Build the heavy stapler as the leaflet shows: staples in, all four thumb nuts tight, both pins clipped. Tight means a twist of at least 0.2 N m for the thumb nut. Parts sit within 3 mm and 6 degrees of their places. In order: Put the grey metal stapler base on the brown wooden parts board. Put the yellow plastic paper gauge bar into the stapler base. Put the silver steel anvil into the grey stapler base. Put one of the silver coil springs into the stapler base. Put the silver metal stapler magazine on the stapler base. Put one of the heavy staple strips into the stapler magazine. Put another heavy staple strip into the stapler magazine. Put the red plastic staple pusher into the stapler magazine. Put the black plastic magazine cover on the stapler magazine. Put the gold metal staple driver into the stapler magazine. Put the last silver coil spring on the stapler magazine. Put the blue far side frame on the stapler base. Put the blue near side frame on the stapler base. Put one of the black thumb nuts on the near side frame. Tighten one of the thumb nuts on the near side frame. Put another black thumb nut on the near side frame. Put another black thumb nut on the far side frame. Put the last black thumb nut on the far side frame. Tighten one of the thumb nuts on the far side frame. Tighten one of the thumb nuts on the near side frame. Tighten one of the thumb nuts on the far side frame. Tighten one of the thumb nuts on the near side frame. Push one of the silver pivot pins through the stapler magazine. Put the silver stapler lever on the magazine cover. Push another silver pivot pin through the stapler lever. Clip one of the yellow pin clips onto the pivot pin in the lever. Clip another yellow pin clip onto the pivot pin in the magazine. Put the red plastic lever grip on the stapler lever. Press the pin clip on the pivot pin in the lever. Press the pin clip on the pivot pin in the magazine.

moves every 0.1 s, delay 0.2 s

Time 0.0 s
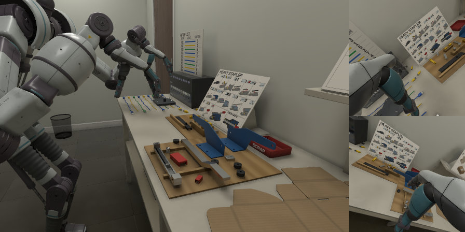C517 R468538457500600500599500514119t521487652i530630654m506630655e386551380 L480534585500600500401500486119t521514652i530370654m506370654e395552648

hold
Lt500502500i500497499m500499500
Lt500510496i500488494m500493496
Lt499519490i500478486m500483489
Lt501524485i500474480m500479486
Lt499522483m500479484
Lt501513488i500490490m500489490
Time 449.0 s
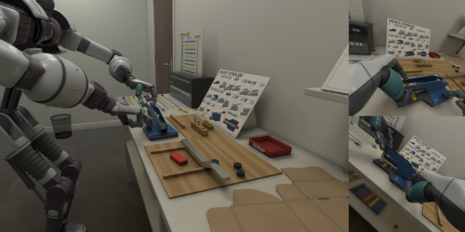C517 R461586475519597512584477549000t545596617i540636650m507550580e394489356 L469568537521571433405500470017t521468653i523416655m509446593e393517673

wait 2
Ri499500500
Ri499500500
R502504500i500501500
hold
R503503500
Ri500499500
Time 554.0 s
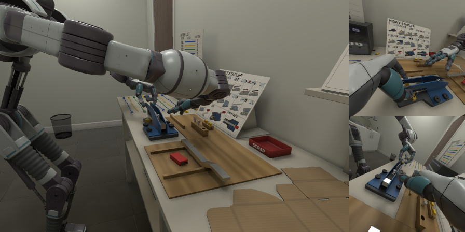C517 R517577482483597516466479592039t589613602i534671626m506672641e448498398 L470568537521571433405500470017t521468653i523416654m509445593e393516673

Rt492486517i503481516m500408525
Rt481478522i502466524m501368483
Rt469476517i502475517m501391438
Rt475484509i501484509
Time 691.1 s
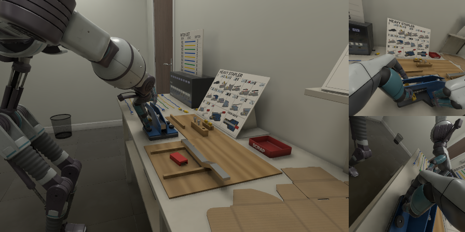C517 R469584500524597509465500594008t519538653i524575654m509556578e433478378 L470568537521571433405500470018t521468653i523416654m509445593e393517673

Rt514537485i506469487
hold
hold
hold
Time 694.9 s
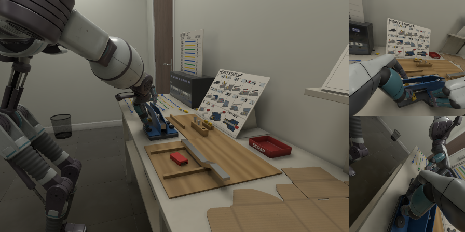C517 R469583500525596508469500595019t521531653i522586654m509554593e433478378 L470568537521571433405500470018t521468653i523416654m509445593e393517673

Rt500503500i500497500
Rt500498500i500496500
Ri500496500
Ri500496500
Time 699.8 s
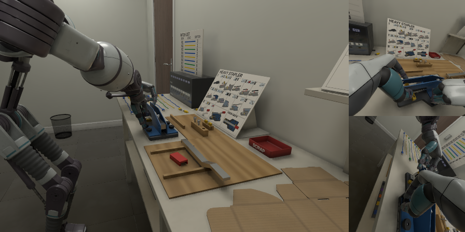C517 R468584501525597500503499600006t523537653i526572654m509556578e428485375 L469568537521571433405500470018t521468653i523416654m509445593e393516673

R503500499t501500500i500501500
hold
Rt500496500i499505500m500500501
Rt499494500i498510500m500499507
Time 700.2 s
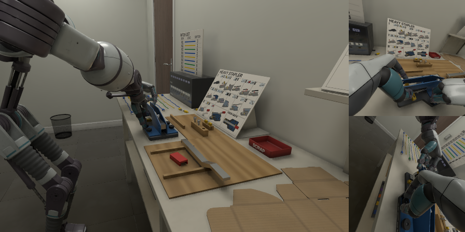C517 R469583501525597500504499600011t524534653i527575655m509556578e428485375 L470568537521571433405500470018t521468653i523416654m509445593e393516673

Rt498494500i497511500
Rt498498500i496507500m500500507
Rt499501500i498502500m500500507
Rt499502500i499499500m500500507
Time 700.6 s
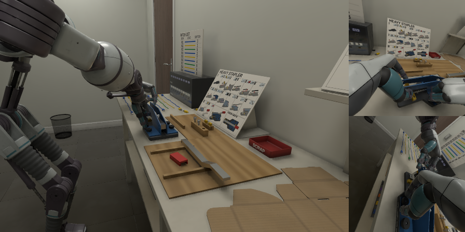C517 R470583500526597500504499600021t523529653i524585655m509555584e428485375 L470568537521571433405500470018t521468653i523416654m509445593e393516673

Rm500500503
Rm500500503
hold
hold
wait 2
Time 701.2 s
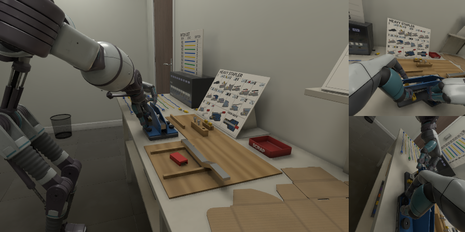C517 R469583500526597500504499600019t521531653i523586655m509554592e428485375 L470568537521571433405500470018t521468653i523416654m509445593e393516673

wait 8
R500498500
R500495500
R500490500
R500487499500499500500
R502489495499493500500e500484499
R504493491499488500500
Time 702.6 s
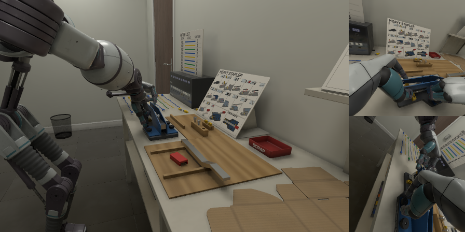C517 R469582500526597500504499600019t521531653i523585655m509554592e428484374 L470568537521571433405500470018t521468653i523416654m509445593e393516673

R505497489500484500500
R505500489500483500500
R506501489500482500500e502493501
R505501490500482501500
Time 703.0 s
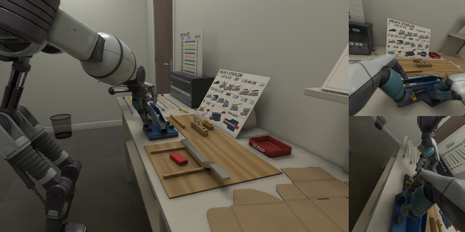C517 R470578498526597503490500599019t521531653i523585655m509554592e427478374 L470568537521571433405500470018t521468653i523416654m509445593e393516673

R504500490500482501500
R504499490500482500500
R504500489499482500500
R504500489499482501500e504503504
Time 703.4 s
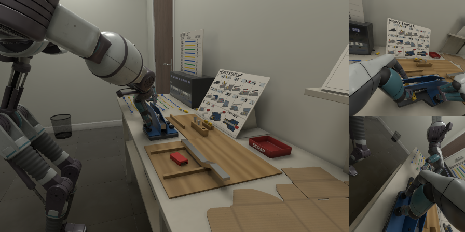C517 R472578494524596510465499594019t521531653i523585655m509554592e427478373 L470568537521571433405500470018t521468653i523416654m509445593e393517673

R505500489500483501500
R505501490500483500500
R504505490499484500500
R504504492499486500500
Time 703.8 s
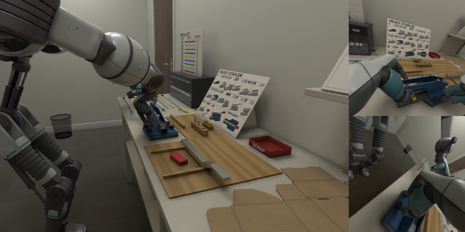C517 R473578489521596516443499582019t521531653i523585655m509554592e428480374 L470568537521571433405500470018t521468653i523416654m509445593e393515673

R503505495e507500505
R501507499
R500506500
R500503501500500500500
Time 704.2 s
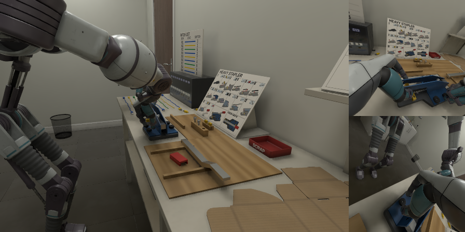C517 R475580486518596519429499570019t521531653i523585655m509554592e430481376 L470568537521571433405500470018t521468653i523416654m509445593e393516673

hold
hold
hold
hold
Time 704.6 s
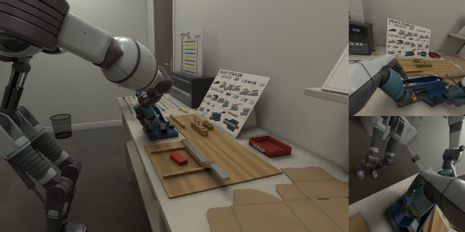C517 R474582486518597519429499570019t521531653i523585655m509554592e431482376 L470568537521571433405500470018t521468653i523416654m509445593e393516673

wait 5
R499501500
R499503500
R499504500
R500504500
R500504500
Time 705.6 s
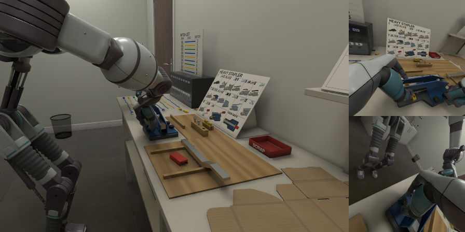C517 R474582486518597519429499570019t521531653i523585655m509554592e431482376 L470568537521571433405500470018t521468653i523416654m509445593e393516673

hold
R500502500
hold
hold
